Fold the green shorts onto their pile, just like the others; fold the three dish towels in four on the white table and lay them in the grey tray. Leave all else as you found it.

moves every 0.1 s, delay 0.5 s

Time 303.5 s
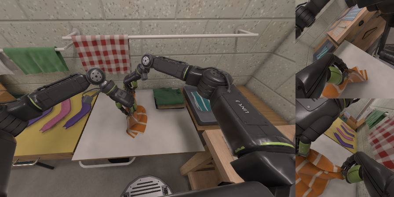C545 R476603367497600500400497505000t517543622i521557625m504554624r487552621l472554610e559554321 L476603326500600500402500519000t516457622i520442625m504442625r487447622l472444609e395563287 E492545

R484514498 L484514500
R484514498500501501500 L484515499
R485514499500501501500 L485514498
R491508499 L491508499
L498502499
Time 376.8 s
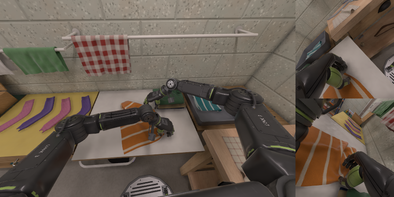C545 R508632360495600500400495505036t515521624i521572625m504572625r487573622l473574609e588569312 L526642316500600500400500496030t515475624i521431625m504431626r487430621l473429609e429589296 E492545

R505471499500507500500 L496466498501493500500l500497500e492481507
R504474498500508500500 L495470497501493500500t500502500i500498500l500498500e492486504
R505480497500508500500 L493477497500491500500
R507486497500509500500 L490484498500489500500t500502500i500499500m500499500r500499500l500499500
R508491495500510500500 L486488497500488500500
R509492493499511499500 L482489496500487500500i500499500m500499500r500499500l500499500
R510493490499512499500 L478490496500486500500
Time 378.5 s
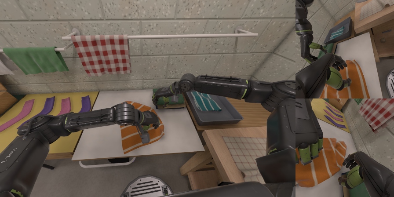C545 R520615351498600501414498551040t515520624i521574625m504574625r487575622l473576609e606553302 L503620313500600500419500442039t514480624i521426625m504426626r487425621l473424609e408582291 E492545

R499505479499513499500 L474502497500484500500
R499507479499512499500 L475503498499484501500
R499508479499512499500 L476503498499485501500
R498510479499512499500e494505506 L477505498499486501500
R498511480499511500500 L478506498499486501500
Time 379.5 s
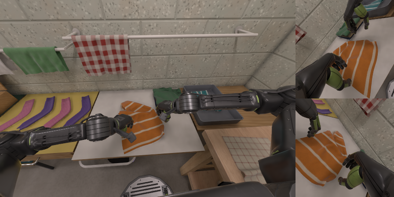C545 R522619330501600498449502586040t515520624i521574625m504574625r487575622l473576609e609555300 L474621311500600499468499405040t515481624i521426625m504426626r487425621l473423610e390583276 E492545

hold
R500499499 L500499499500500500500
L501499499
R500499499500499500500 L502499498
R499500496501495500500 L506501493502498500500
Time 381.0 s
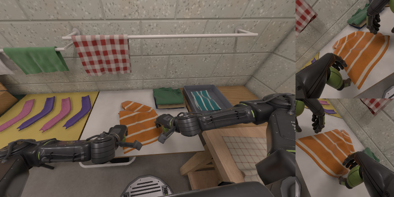C545 R520629317499600502446498584036t515522624i521574625m504573625r487574622l473576609e608563300 L472630303500600502501502400039t515480624i521426625m504427626r487426621l473424610e394593274 E492545

R500517500 L501514497
R500510500 L500508499
R499503500
hold
L499499499
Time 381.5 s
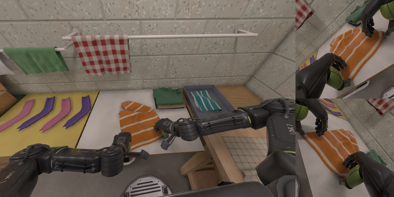C545 R519638316498600503439496579038t515520624i521574625m504573625r487574622l473576609e609567298 L476639299500600505504505400039t515480624i521426625m504427626r487426621l473424610e400600273 E492545

hold
hold
R500500499 L500500499
R500501499 L500501499
R500502499 L500502499
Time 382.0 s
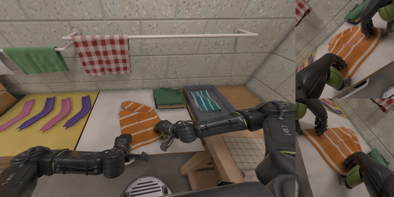C545 R519642317498600503439496579038t515520624i521574625m504573625r487574622l473576609e608570298 L476642299500600504504504400039t515480624i521426625m504427626r487426621l473424610e400602271 E492545

R500502499 L500502499
R499502499 L499502499
R499502499 L499502499
R500502499 L499502500
Rt501502500i500498500m500498500r500498500l500498500 L500502500t500498500i500503500m500502500r500502500l500502500
R500502500t501504500i500499500m500499500r500495500l500494500 Lt500496500i500502500
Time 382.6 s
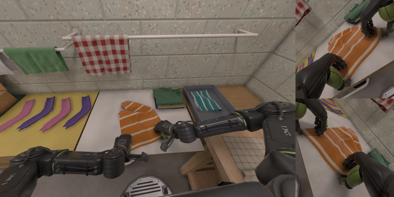C545 R519643317498600503439496579038t515520624i521574625m504573625r487574622l473576609e608570298 L476643299500600504504504400039t515480624i521426625m504427626r487426621l473424610e400602271 E492545

R499502501501500501500t502510499i500496500m500497500r500495500 L499502501t501490498i500505499m500503499r500504500l500504500
R498501502t502516497i500494499m500496499r500496500 L499502502501500500500t502483497i500507499m500505499
Rt502518496i500492499m500495499l500498500 L499501503502500500500t502482496i500508498m500505498r500504500l500504500
R498501502501500501500t501513497i500493499m500495499r500497500l500497500 L499500503t501488497i500507499m500505499r500505500l500506500
R498500501t501510498i499493499m500495499r500496500l500496500 L499499502501500500500t500493498i500506499m500505499r500506500l500507500
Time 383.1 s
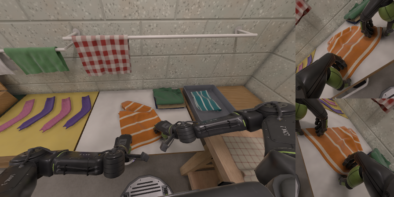C545 R519643317498600503439496579038t514520624i521573625m504573625r487574622l473576609e608571299 L476644299500600505504504400039t515480624i521426625m504427626r487426621l473424610e400602271 E492545

R499500501501500500500i499494499m500496499r500496500l500496500 L500499501r500505500
R499501501501500500500t500506499i500495499m500496500r500496500l500496500 L500499501502500500500t499511504i500495502m500498502
R498501501501500501500t500505499i500496499m500496500r500496500l500495500 Lt499505503i500498501m500499501r500503500l500502500
R498501500501500501500i500496499m500496500r500496500 L499501501t500496500i500503500m500502500l500502500
R499501500t500505498i500495499m500497500r500496500l500496500 L499502502501500501500t501486495i499509497m500505498r500502500l500502500
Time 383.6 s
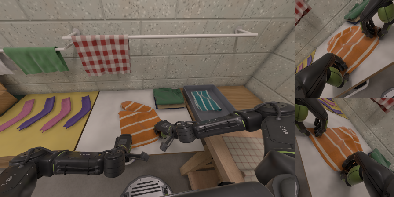C545 R518644317496600504438495579013t516538621i521564624m504566624r487567622l473569609e608571298 L476644300500600505504505400012t517462621i521437624m504434624r487432621l472430610e400602270 E492545

R499501501501500500500m500497500 Lt501488496i500507498r500502500l500502500
R498501502t500506498i500495499r500498500 L500500502501500500500i500504499m500503499r500503500l500503500
R498502502i500495499m500497500r500498500l500499500 L500500502t501494498i500505499m500503500
R498501501500500501500t500507498i500494499l500498500 L499501502501500500500
R499501501501500501500t500508497r500498500 L499501502501500500500t500493498r500501500l500501500
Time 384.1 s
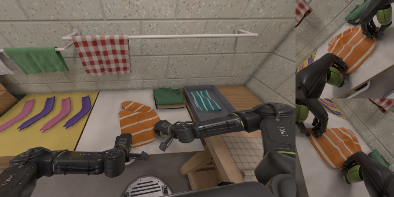C545 R517644319495600506439493579000t517544620i520559623m504560623r487561622l473562609e607572298 L476644301500600507504507400012t516464623i521438624m504436625r487439621l472436610e400602271 E492545

R499502502i500493498m500497499r500498500l500498500 L499501502501500500500t500492498i500506499m500502500r500501500l500501500
R499501502t500509497 L499501502t501492497r500502500l500502500
R499501501500500500500l500499500 Lt501491497i500507498m501503500
R499502501i499493498m500498500r500499500l500499500 Lt501490496r500502500l500502500
Rt500509497i499492498l500498500 L500502500i499507498m500503499
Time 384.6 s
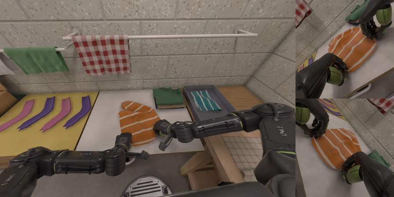C545 R517644320494600507438491578000t517544621i521558624m504557624r487557622l473559609e607572299 L476644303500600509504509401000t517457620i521443624m504441624r487442621l472440610e400602271 E492545

Rr500499500 Li499508498m500503499r500502500l500502500
Rt500510496i500491497m500498499r500498500 L500502499500500500500
Rt500511496l500499500 Lt501489496
R500502500m500497500 Li499508497m500503499
hold
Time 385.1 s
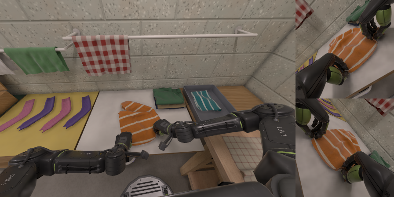C545 R516644321493599508438490578000t517544621i521558624m504555624r487555622l473557609e607573299 L476644304500599510504510401000t516456621i521443624m504443624r487445621l472443610e400602271 E492545

Ri499491497r500499500l499499500 Lt501488495r500501500
Rt501512495i499490497m501497499 Li500509497l501501500
R500501500l500499500 L499501499
R500494501r500499500 L498493500
R500485502500501499500l500499500 L498485502499501500500
R499478503500502500500i500489496m500497499 L497478503m500503499
R498476503500502500500 L496476503500501500500
R498475505500502500500 L496475505500502500500
R497474506500502500500 L495474507500502500500e495484510
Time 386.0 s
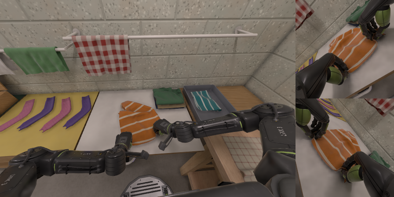C545 R516644321493599508438490578000t516544622i521557625m504554624r487552622l472554609e607573299 L476644304500599511504511401000t516456622i521443625m504443624r487447622l473445610e400602271 E492545

R495473509501503500500t500513495e496485507 L493474510501502501500
R493472511501504500500e494484509 L492474513501503500500
R492471511501505500500e493486509 L490473515501503500500
R491471511502506501500m500496498r500499500l500499500e492487509 L489473517502503500500
R490470511502506501500e491486510 L488473518502503500500
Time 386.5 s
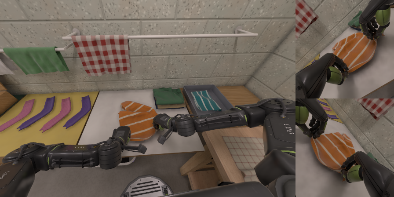C545 R515632323494599508441490580000t517544622i522557625m504553624r487551622l472553609e607568300 L474632306500600510501510400000t516456622i521443625m504445624r487447621l473445610e398598273 E492545

R490469511502506501500e490486510 L487472518502503500500
R490468509503506501500e488485510 L486470517502503500500
R490467507503506501500 L487469516503504499500
R490466503503505501500 L488468512503504499500
R491466500503505501500 L488467509503503500500
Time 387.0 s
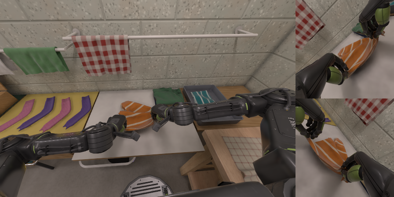C545 R512618329493599511448487585000t517545622i522557625m504553625r487551622l472553609e604560303 L469619315500599512496512401000t516456622i521443625m504445624r487447621l473445610e393587276 E492545

R491465498503505501500e488479507 L488466508503503500500
R491465498503505501500 L489465507503503499500
R491463498503506501500 L489464506504502499500
R491464498503506501500 L489463506504502500500
R492464497504505501500 L489464505504503500500
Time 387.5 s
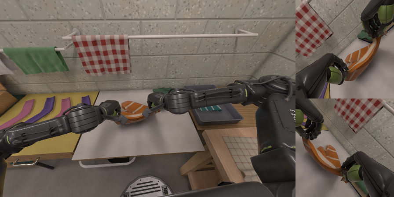C545 R507600333493598516458482589000t516545622i522557625m504553625r487550622l472552609e598552308 L462603323502599517490517402000t516456622i521443625m504445624r487447621l473445610e386576274 E492545

R492464497504504502500 L489464504504503499500
R492465497504504502500e487478501 L490463502504502499500e493482493
R493466497504504501500e487478500 L492464501504501499500
R495466496504503501500e489479498 L493465500504501499500
R495467495504502501500 L493466499504501499500
